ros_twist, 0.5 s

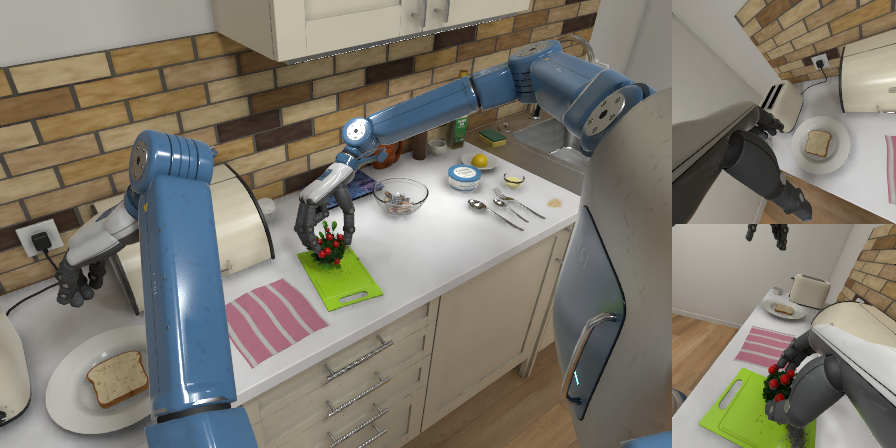R 582 -520 1020, -15 36 -92, 81 57 8, 63, tips 22 19 177, 33 105 178, 9 102 179, -14 61 79, -31 59 72. L 801 -74 1230, 0 0 -100, -100 0 0, 136, tips 21 15 175, 30 -148 177, 6 -149 178, -18 -150 173, -40 -147 146. Camera 370 439 1765, 16 -80 -58, -98 -19 -2

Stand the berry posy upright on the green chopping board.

right_twist: {linear: {x: -0.033, y: -0.022, z: -0.026}, angular: {x: 0.60, y: 0.37, z: 0.06}}
right_gripper: {position: 0.048}
right_thumb: {thumb_x: 0.000, thumb_y: 0.000, thumb_z: 0.000}
right_index: {index_x: 0.000, index_y: 0.000, index_z: 0.000}
right_middle: {middle_x: 0.000, middle_y: 0.000, middle_z: 0.000}
right_ring: {ring_x: 0.000, ring_y: 0.000, ring_z: 0.000}
right_little: {little_x: 0.000, little_y: 0.000, little_z: 0.000}
left_twist: {linear: {x: 0.000, y: 0.000, z: 0.000}, angular: {x: 0.00, y: 0.00, z: 0.00}}
left_gripper: {position: 0.136}
left_thumb: {thumb_x: 0.000, thumb_y: 0.000, thumb_z: 0.000}
left_index: {index_x: 0.000, index_y: 0.000, index_z: 0.000}
left_middle: {middle_x: 0.000, middle_y: 0.000, middle_z: 0.000}
left_ring: {ring_x: 0.000, ring_y: 0.000, ring_z: 0.000}
left_little: {little_x: 0.000, little_y: 0.000, little_z: 0.000}
